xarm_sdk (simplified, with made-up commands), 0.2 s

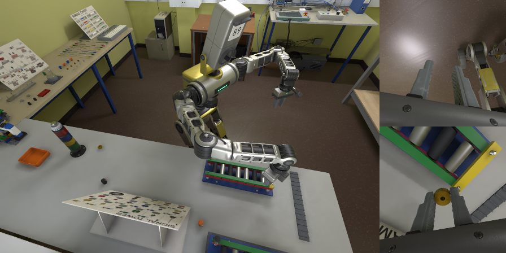R 547 -159 906, 0 0 -100, 8 100 0, 24. L 320 300 927, 0 0 -100, -41 -91 0, 30. Base. Camera 587 -632 1665, -51 43 -74, 67 74 -4
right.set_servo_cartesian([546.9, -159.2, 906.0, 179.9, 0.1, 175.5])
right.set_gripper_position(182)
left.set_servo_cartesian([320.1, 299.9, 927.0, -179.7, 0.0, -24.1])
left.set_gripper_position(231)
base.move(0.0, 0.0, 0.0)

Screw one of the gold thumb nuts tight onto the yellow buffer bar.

right.set_servo_cartesian([558.5, -142.1, 908.0, 179.9, 0.1, 195.5])
right.set_gripper_position(0)
left.set_servo_cartesian([320.1, 299.9, 926.9, -179.8, 0.0, -24.1])
base.move(-0.1, 0.0, 0.0)
